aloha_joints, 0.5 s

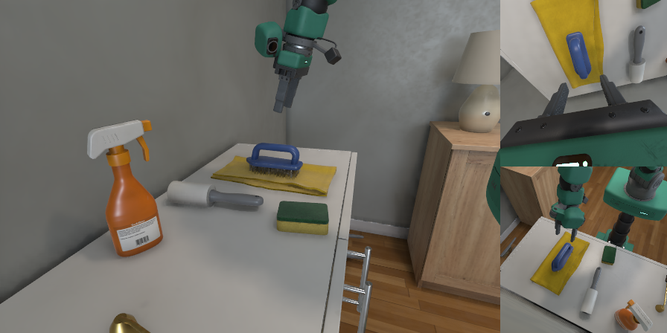R joints 30 8 -5 27 25 12 -39, 532 -217 201, 28 -3 -96, 7 100 -1, 60. Torso joints 379. Camera 354 418 302, 37 -85 -37, -92 -38 -5
[0.524, 0.135, -0.091, 0.465, 0.438, 0.215, -0.688, 0.54, 0.379]

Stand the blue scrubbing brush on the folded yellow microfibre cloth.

[0.531, 0.111, -0.094, 0.471, 0.430, 0.235, -0.681, 0.54, 0.379]
